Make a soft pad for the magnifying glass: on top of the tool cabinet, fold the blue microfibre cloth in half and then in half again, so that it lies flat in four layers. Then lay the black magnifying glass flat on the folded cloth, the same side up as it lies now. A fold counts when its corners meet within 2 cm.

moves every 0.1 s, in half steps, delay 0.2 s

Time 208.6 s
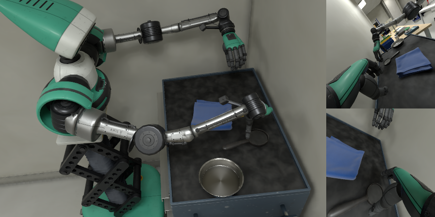C543 R558704430499600500549500587096t515488623i521606624m504606626r488607621l472603603e468670396 L550686502505593463487537592041t515481624i521425625m504425625r487425622l472422609e466660546

hold
R486498512501508496500t500502501i500497501m500497500r500497500l500497501
R472496526503518495500t500508501i500492501m500492499r500491500l500493504
R453496539505526493500t500512501i500489501m500489499r500488500l500490505
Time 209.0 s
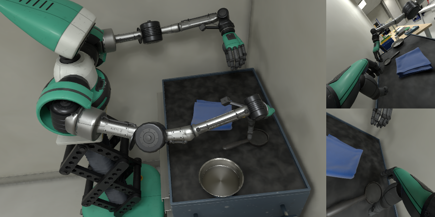C543 R559704430500600500550500587096t515488623i521606624m504606626r488607621l472603603e469669397 L550686502505593463487537592041t515481624i521425625m504425625r487425622l472422609e466660546

R443492549507530493500t500513501i500488500m500489500r500488500l500489504
R435494554507532493500i500489500m500487501r500488500l500490502e456540446
R436492558509534491500i500489500m500488500r500488500l500489501
R436494558509534491500t500503498i500489500m500488500r500488500l500495500
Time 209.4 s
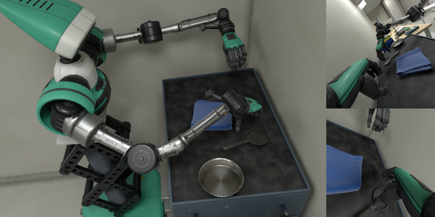C543 R549703439505600504565494575075t515502627i521591626m504593625r488592621l472589609e461680386 L550686502505593463487537592041t515481624i521425625m504425625r487425622l472422609e466660546

R436494558509534493500t500508500i500490500m500490500r500495500l500495500
R436494558509534493500t500510500i500495500m500495500r500495500
R438496558509532493500t500511500i500497500m500497500l500497500
R441500553507532493500t500502500i500497500m500498500
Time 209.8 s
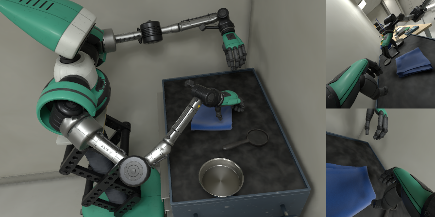C543 R536702451514599507581485556054t515509625i521578626m504578626r488580622l472581609e454686378 L550686503505593463487537592041t515481624i521425625m504425625r487425622l472422609e466660546

R447504550505534491500t500500499i500499500
R450508548503534492500t500501500
R456512545502534490500t500507499i500498499m500498499
R458514545501534490500t500502500i500501500m501500500
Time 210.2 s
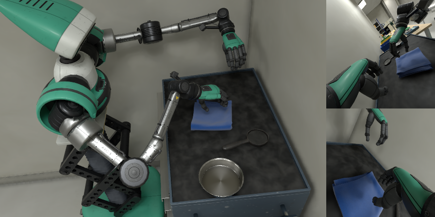C543 R524702462522597507591477534047t515514624i521575626m504576626r488578622l472579609e452692381 L550686502505593463487537592041t515481624i521425625m504425625r487425622l472422609e466660546

R458516545501534490500t500501500i500501500m500501500
R458514545501534490500
R458514543501534490500
R461518538501532492500
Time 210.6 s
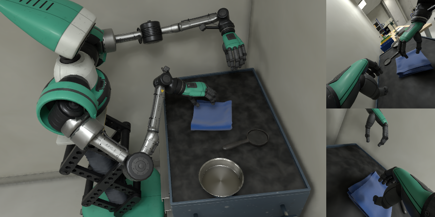C543 R515705471531595503595469510043t515517624i521576625m504576625r488578622l472579609e452698390 L550686502505593463487537592041t515481624i521425625m504425625r487425622l472422609e466660546

R468522533499526492500
R479524521499516494500
R490522512500508498500
R496514503
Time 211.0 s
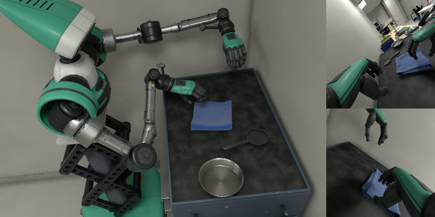C543 R508709479537593496592463490044t515517624i521576625m504576625r488578622l472579609e453703403 L550686503505593463487537592041t515481624i521425625m504425625r487425622l472422609e466661546

hold
R500500500500500500500
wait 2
R503510504
R507518507
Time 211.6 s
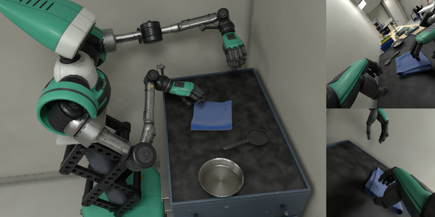C543 R507711479537593495592463488044t515517624i521576625m504576625r488578622l472579609e452704405 L550686503505593463487537592041t515481624i521425625m504425625r487425622l472422609e466661546

R509518505
R508512503
R508506499e504494497
R508502499
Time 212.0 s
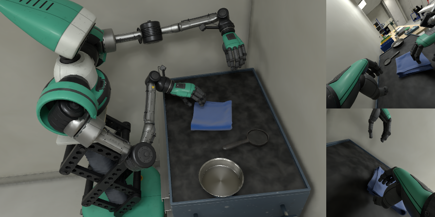C543 R508714480537593495592463488044t515517624i521576625m504576625r488578622l472579609e452705406 L550686503505593463487537592041t515481624i521425625m504425625r487425622l472422609e466661546

R508498499
R506498499
R506494499
R506492499
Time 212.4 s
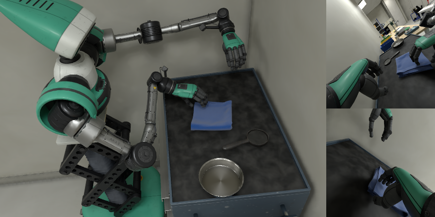C543 R510715480537593495592463488044t515517624i521576625m504576625r488578622l472579609e453704405 L550686502505593463487537592041t515481624i521425625m504425625r487425622l472422609e466660546

R506490501
R508488501
R508486499
R508486499
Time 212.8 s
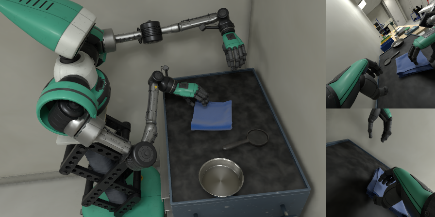C543 R511714480537593495592463488044t515517624i521576625m504576625r488578622l472579609e453704405 L550686503505593463487537592041t515481624i521425625m504425625r487425622l472422609e466660546

R506490499
R504492499
R502494500
hold
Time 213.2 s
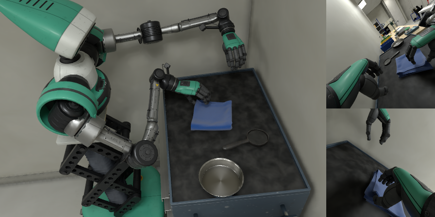C543 R513711480537593495592463488044t515517624i521576625m504576625r488578622l472579609e454703406 L550686503505593463487537592041t515481624i521425625m504425625r487425622l472422609e466660546

hold
R498500500500500502500t500503500i500497500m500497500r500497500l500497500
R494502501501500504500t500505500i500495500m500495500r500495500l500495500
R494504501501500506500i500495500m500495500l500495500
R494502501501500506500t500504500i500495500m500495500r499495500l500495500
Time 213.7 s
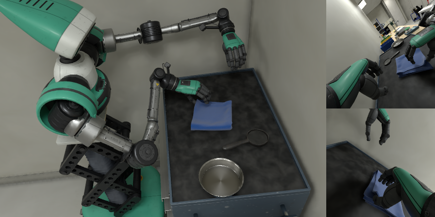C543 R513710480537593495592463488042t515518624i521575625m504576625r488577622l472578609e454702406 L550686503505593463487537592041t515481624i521425625m504425625r487425622l472422609e466660546

R494502499501500506500t500504500i500495500m500495500r499495500l500495500
R494502501501500506500t500504500i500495500m500495500r500495500l500495500
R494502501501500506500t500504500i500495500m500495500r500495500l500495500
R494502501501500506500t500504500i500495500m500495500r500495500l500495500
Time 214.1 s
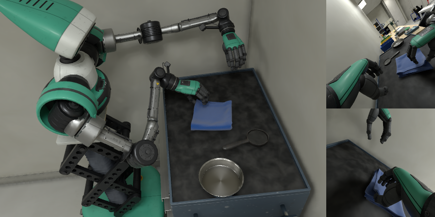C543 R512711480533594496594467488030t515523624i521568625m504569625r487570622l472571609e454703407 L550686503505593463487537592041t515481624i521425625m504425625r487425622l472422609e466660546

R494502501t500504500i500495500m500495500r500495500l501495500
R496502501501500504500t500504500i500495500m500495500r500495500l501494500
R494502501501500506500t500504500i500495500m500495500r500495500l500495500
R494502501501500506500t500505500i500495500m500495500r500495500l500495500
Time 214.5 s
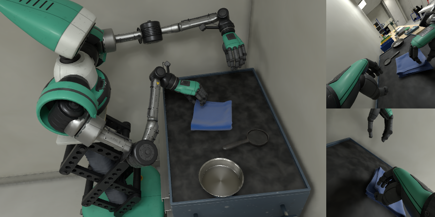C543 R511712480529596496595471487019t515528624i521562625m504563625r487564622l472564609e454703407 L550686503505593463487537592041t515481624i521425625m504425625r487425622l472422609e466660546

R494500501t500505500i500494500m500495500r500495500l500495500
R494500501t500505500i500494500m500495500r500495500l500495500
Rt500505500i500494500m500494500r500495500l500495500
Rt500505500i500494499m500494500r500495500l500494500
